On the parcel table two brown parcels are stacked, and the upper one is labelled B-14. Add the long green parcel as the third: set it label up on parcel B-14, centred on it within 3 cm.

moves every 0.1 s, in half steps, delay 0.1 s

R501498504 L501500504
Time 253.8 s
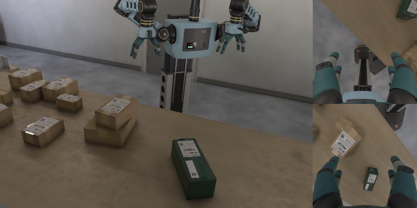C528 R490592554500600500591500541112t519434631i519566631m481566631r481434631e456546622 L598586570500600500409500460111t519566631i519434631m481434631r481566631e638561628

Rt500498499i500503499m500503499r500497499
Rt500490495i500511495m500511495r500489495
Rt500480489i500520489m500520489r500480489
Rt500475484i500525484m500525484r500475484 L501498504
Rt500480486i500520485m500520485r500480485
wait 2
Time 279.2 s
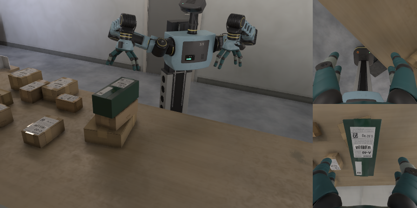C528 R461610553491597478592500460112t518421623i519579624m481578623r481421623e444585633 L598606570500600500409500460111t519566631i519434631m481434631r481566631e638580628

hold
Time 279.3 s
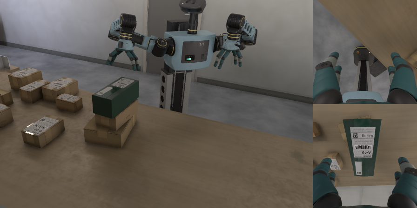C528 R461610553491597478592500460112t518421623i519579624m481578623r481421623e444585633 L598606570500600500409500460111t519566631i519434631m481434631r481566631e638580628

done
